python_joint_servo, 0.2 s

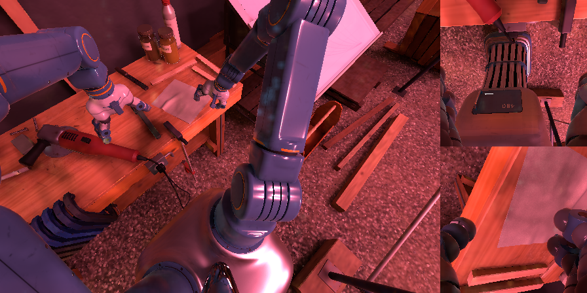R joints 44 30 6 112 25 15 -96, 447 -397 1009, 43 18 -89, 76 45 46, 69, tips 0 -46 116, 15 45 118, -15 45 118. L joints -46 41 -17 89 -7 63 126, 442 -74 1187, 0 0 -100, 0 -100 0, 115, tips 0 72 116, 15 -71 117, -15 -71 117. Torso joints 306. Camera 26 -45 1621, 33 -33 -88, -71 -71 0
right.servo_j([0.761, 0.515, 0.109, 1.955, 0.431, 0.260, -1.671])
right.gripper.move(0.069)
right.move_thumb(0.000, -0.046, 0.116)
right.move_index(0.015, 0.045, 0.118)
right.move_middle(-0.015, 0.045, 0.118)
left.servo_j([-0.811, 0.713, -0.291, 1.547, -0.117, 1.097, 2.204])
left.gripper.move(0.115)
left.move_thumb(0.000, 0.072, 0.116)
left.move_index(0.015, -0.071, 0.117)
left.move_middle(-0.015, -0.071, 0.117)
torso.move(0.306)

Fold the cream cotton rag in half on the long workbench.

right.servo_j([0.878, 0.579, 0.249, 1.961, 0.540, 0.144, -1.682])
right.move_thumb(0.000, -0.047, 0.116)
right.move_index(0.015, 0.046, 0.118)
right.move_middle(-0.015, 0.046, 0.118)
